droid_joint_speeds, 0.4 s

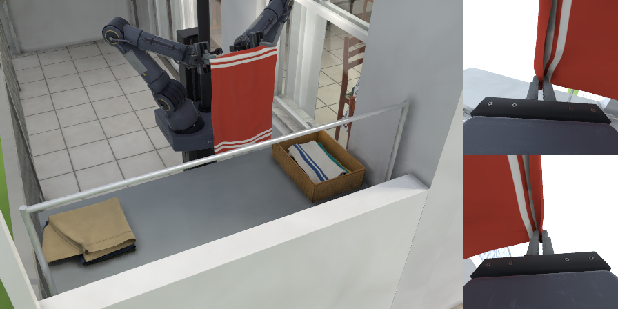R joints -30 -21 22 139 52 -62 29, 354 -128 1397, 94 -1 35, -35 0 94, 6. L joints -39 -14 20 137 54 -69 -152, 356 103 1395, 94 0 34, 34 -1 -94, 8. Torso joints 568. Base. Camera 1768 -736 2143, -72 35 -60, 44 90 0

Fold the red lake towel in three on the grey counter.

[0.00, 0.01, 0.01, -0.01, 0.01, 0.00, -0.02, 0.94, 0.01, -0.01, -0.02, 0.01, -0.01, 0.02, 0.01, 0.96, 0.000, -0.059, -0.106, -0.022]
